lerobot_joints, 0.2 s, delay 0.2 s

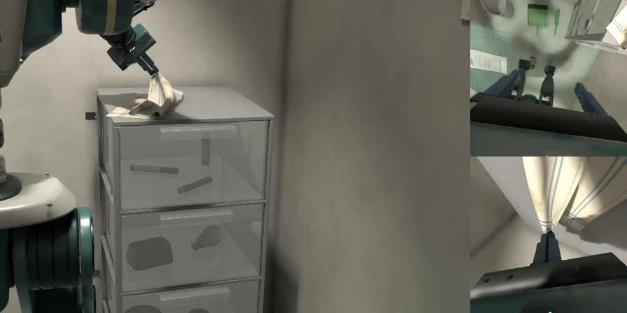R joints 92 28 -121 55 -124 66 -141, 684 -405 294, 42 -62 -66, 7 75 -66, 3. L joints 117 5 -93 96 -64 87 -90, 347 -65 467, 0 0 -100, 0 -100 0, 110. Torso joints 435. Camera -919 -105 564, 91 -30 -29, -31 -95 4
{"right_j1.pos": 91.8, "right_j2.pos": 28.4, "right_j3.pos": -120.9, "right_j4.pos": 54.8, "right_j5.pos": -123.5, "right_j6.pos": 66.0, "right_j7.pos": -141.2, "right_grip.pos": 2, "left_j1.pos": 116.5, "left_j2.pos": 4.8, "left_j3.pos": -92.9, "left_j4.pos": 96.2, "left_j5.pos": -63.8, "left_j6.pos": 86.7, "left_j7.pos": -90.0, "left_grip.pos": 100, "t1.pos": 434.9}

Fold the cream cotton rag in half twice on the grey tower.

{"right_j1.pos": 88.2, "right_j2.pos": 24.5, "right_j3.pos": -120.4, "right_j4.pos": 47.2, "right_j5.pos": -123.3, "right_j6.pos": 62.2, "right_j7.pos": -142.9, "right_grip.pos": 4, "left_j1.pos": 116.6, "left_j2.pos": 4.8, "left_j3.pos": -92.9, "left_j4.pos": 96.2, "left_j5.pos": -63.8, "left_j6.pos": 86.7, "left_j7.pos": -89.9, "left_grip.pos": 100, "t1.pos": 434.9}
